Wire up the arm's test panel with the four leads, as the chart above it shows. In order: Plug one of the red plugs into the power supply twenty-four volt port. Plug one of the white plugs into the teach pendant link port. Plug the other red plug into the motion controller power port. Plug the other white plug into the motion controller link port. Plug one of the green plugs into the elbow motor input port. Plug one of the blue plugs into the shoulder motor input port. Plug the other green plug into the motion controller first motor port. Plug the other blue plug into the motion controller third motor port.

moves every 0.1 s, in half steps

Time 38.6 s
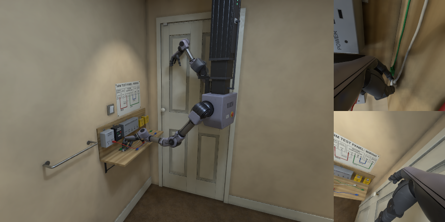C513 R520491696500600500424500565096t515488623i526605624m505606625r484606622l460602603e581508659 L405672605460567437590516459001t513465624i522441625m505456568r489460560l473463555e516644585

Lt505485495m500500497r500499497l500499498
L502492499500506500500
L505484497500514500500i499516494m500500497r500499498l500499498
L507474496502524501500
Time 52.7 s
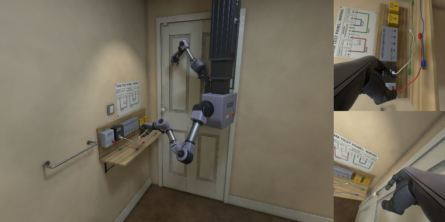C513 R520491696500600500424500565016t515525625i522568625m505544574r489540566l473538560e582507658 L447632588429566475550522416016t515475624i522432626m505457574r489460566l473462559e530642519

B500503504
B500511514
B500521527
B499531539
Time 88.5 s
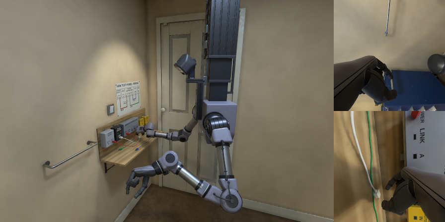C513 R430664675490567574401484501015t515525624i522568625m505543574r489540566l473538559e536646618 L463632416462566435592522468016t515475624i522432626m505457574r489460566l473462559e571643417

hold
hold
hold
R495510509
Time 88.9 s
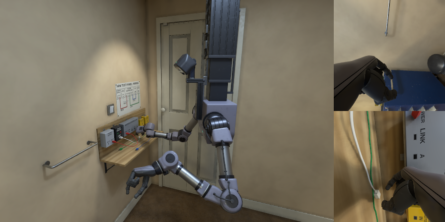C513 R430664674491567574401484502015t515525624i522568625m505543574r489540566l473538559e535646618 L463632416462566435592522468016t515475624i522432626m505457574r489460566l473462559e571643417

R489522516
R487528517
R490526512502502501500
R494522507
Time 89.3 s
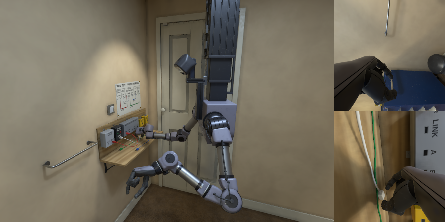C513 R428670678492567574401484503015t515525624i522568625m505543574r489540566l473538559e533644617 L463632416462566435592522468016t515475624i522432626m505457574r489460566l473462559e571643417

R497520503500500500500
R498512501
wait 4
Rt500503500i500497500
Rt500505500i500496500
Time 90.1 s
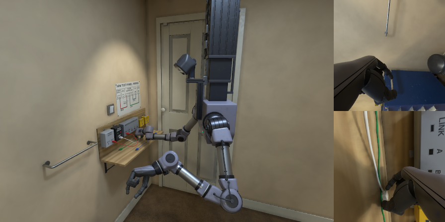C513 R428672678491567574401484503015t515525624i522567625m505543574r489540566l473538559e532644617 L463632416462566435592522468016t515475624i522432626m505457574r489460566l473462559e571643417

Ri500496500
Rt500505500i499496500
Rt500504500i499496500
Rt500504500i499496500
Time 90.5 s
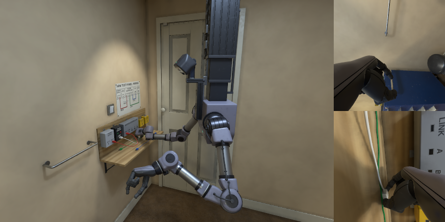C513 R428672678491567574401484503007t515531624i522562626m505543574r489540566l473538559e532644617 L463632416462566435592522468016t515475624i522432626m505457574r489460566l473462559e571643417

Rt500504500i499495500
Rt500504500i500497500
Rt501504499i500496499
Rt501509497i499491496m500500498r500500498l500500498
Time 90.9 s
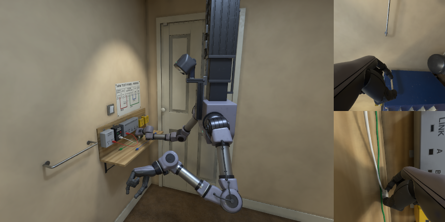C513 R428672678491567574401484503004t514533625i522560626m505543574r489540566l473538559e532644617 L463632416462566435592522468016t515475624i522432626m505457574r489460566l473462559e571643417

Rt502515495i499485494m500500497r500500497
Rt502515495m500500497l500500497
Rt503516495i499486495m500500497r500500497
Rm500500497r500500497l500500498
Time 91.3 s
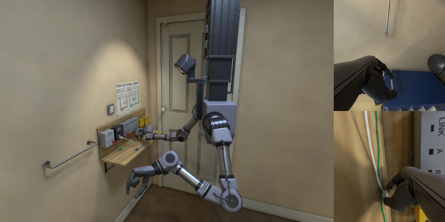C513 R428672678491567574401484503001t513534624i521559625m505543571r489540563l473538556e532644617 L463632416462566435592522468016t515475624i522432626m505457574r489460566l473462559e571643417

Rt504515495m500500497l500500498
Ri499485494m500500497r500500497l500500498
hold
R505496497500496500500m500500497r500501497l500501498
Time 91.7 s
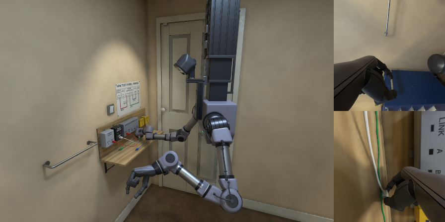C513 R428672678491567574401484503001t513535624i521559625m505543567r489540559l473538554e532644617 L463632416462566435592522468016t515475624i522432626m505457574r489460566l473462559e571643417

R511486491500490500500
R520474481499482502500
R523464471498472501500m500501498r500501499l500501498
R519458464498464501500
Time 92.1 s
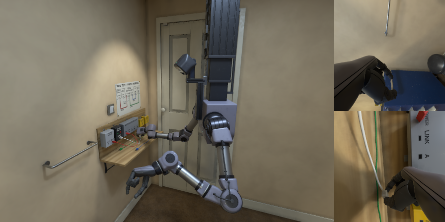C513 R431667674482567572402483491001t513535624i521559625m505544564r488541557l473539552e540646621 L463632416462566435592522468016t515475624i522432626m505457574r489460566l473462559e571643417

R512454460498460501500
R504456457498460501500t505514495m500501499r500501499l500501499
R496458455498460501500
R490460455498460501500
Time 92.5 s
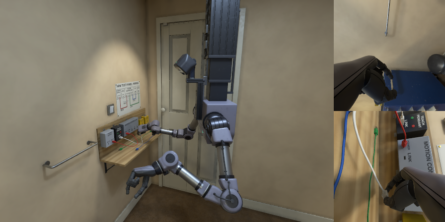C513 R431658665462567564408482464002t514535624i521559625m505545563r488543556l472540550e549644629 L463632416462566435592522468016t515475624i522432626m505457574r489460566l473462559e571643417

R486458454498460501500
R484458454495460503500
R483456451495460503500
R483458451496460501500
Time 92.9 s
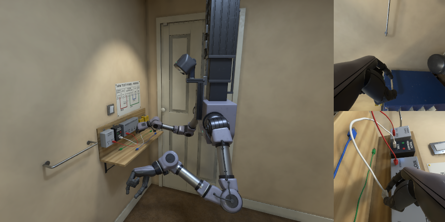C513 R427650654445567549422480440002t514534624i521559625m505545563r488543556l472540550e550639636 L463632416462566435592522468016t515475624i522432626m505457574r489460566l473462559e571643417

R479456450496460501500
R476454453496460501500
R474454459496462501500
R475458465496466501500
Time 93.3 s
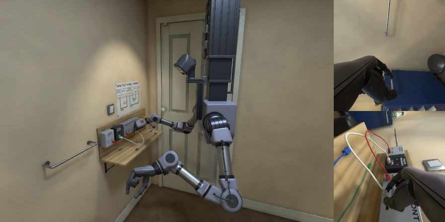C513 R423641644434568531441479422002t514534624i521559625m505545563r488543556l472540550e545634640 L463632416462566435592522468016t515475624i522432626m505457574r489460566l473462559e571643417

R478466475498472501500
R486480485498482501500
R493490494
hold
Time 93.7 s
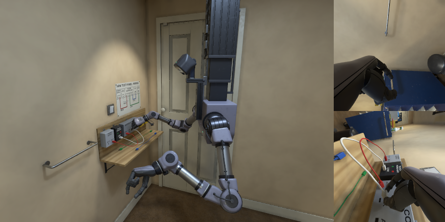C513 R419636640429568521453477415002t514534624i521559625m505545563r488543556l472540550e540631641 L463632416462566435592522468016t515475624i522432626m505457574r489460566l473462559e571643417

hold
R500500500
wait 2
R498512499500498500500
R498524499
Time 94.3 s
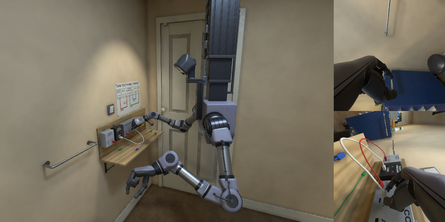C513 R419637640429568521453477415002t514534624i521559625m505545563r488543556l472540550e540631640 L463632416462566435592522468016t515475624i522432626m505457574r489460566l473462559e571643417

R496528501498498499500
R493524502
R489516503
R489512503
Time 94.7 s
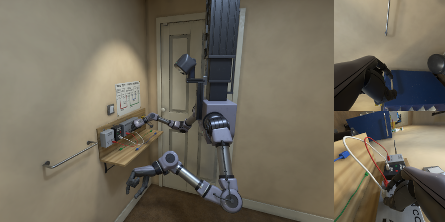C513 R418642640429568519454476415002t514534624i521559625m505545563r488543556l472540550e538632639 L463632416462566435592522468016t515475624i522432626m505457574r489460566l473462559e571643417

R491506502
R498504501
hold
hold
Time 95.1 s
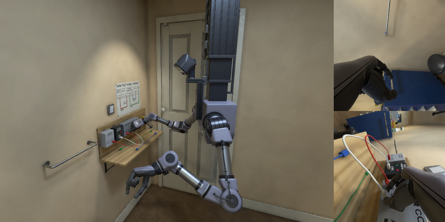C513 R417643641429568519454476415002t514534624i521559625m505545563r488543556l472540550e537632638 L463632416462566435592522468016t515475624i522432626m505457574r489460566l473462559e571643417

hold
hold
R498498501501498498500
R495496503
R491496504
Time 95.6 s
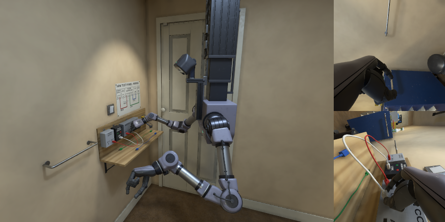C513 R416642641430568519454477414002t514534624i521559625m505545563r488543556l472540550e536632638 L463632416462566435592522468016t515475624i522432626m505457574r489460566l473462559e571643417

R488500505
R488500505
R488500505
R486500506502500501500
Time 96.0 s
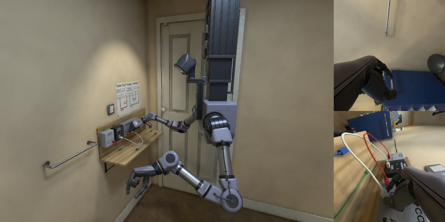C513 R415642641430569519454477414003t515534624i521559625m505545563r488543556l472540550e534632637 L463633416462566435592522468016t515475624i522432626m505457574r489460566l473462559e571643417

R500498500500500500500
R505498497500500500500
R504500499
hold
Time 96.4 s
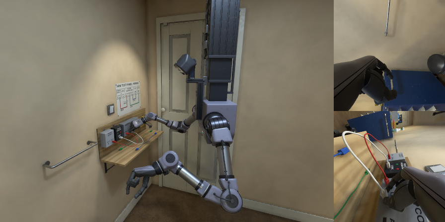C513 R415642641430569519454477414003t515534624i521559625m505545563r488543556l472540550e534632637 L463633416462566435592522468016t515475624i522432626m505457574r489460566l473462559e571643417

hold
hold
hold
hold
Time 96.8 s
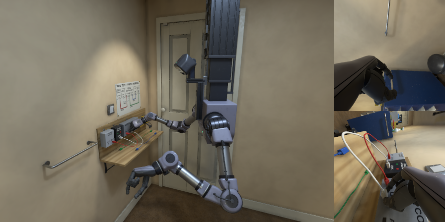C513 R415642641430569519454477414003t515534624i521559625m505545563r488543556l472540550e534632637 L463632416462566435592522468016t515475624i522432626m505457574r489460566l473462559e571643417

hold
hold
hold
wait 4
Rt503516495i499485494
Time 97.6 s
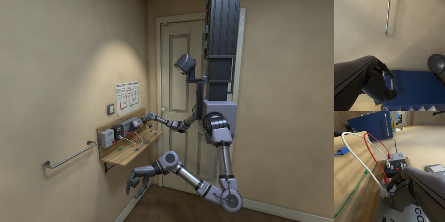C513 R415642641430569519454477414003t515534624i521559625m505545563r488543556l472540550e534632637 L463632416462566435592522468016t515475624i522432626m505457574r489460566l473462559e571643417

R496500501t504526490i498476488m500500501r500500501l500500501
R491500502t505532486i497470484
R488498505t506532485
R486498506m500500499r500500499
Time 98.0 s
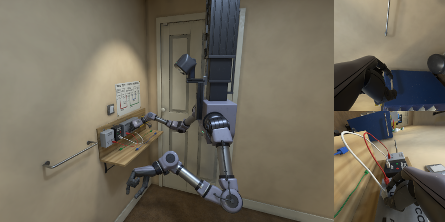C513 R414642642430569519454477414001t513535624i521558625m505545564r488543557l472540551e533631636 L463633416462566435592522468016t515475624i522432626m505457574r489460566l473462559e571643417

R483498508i498470484
R479496508
R476496510
R476496510
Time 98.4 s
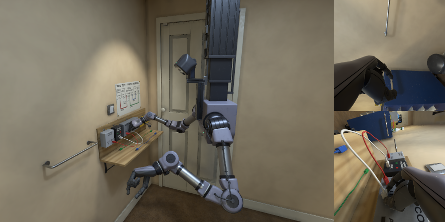C513 R413642642430569518454477414001t514535624i521558625m505545562r488543555l472540551e531631635 L463633416462566435592522468016t515475624i522432626m505457574r489460566l473462559e571643417

R477496508
R474496509
R493496502500500500500
hold
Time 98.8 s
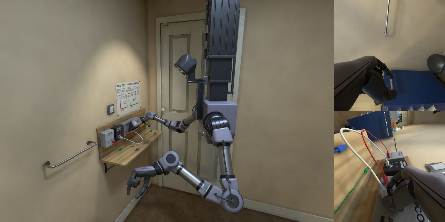C513 R413642642431570519454478414001t515535624i521559625m505545562r488543555l472540551e530631635 L464633416462566435592522468016t515475624i522432626m505457574r489460566l473462559e571643417

R493496502
hold
hold
hold
R494496500
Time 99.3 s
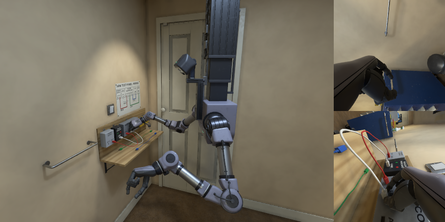C513 R413642642431570518454477414001t514535624i521559625m505545562r488543555l472540551e530631635 L463633416462566435592522468016t515475624i522432626m505457574r489460566l473462559e571643417

R498496499
hold
hold
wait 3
R500496500
